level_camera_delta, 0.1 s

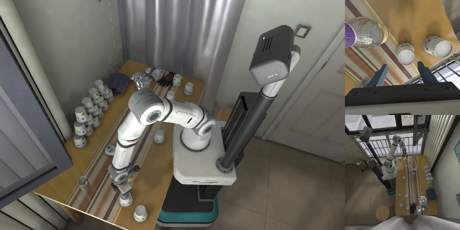R -148 1158 415, 0 100 0, 64 0 -76, 71. Base. Camera 1297, 7 79 61, 100 -9 0

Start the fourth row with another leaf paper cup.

R510507491499502500500 B500500500
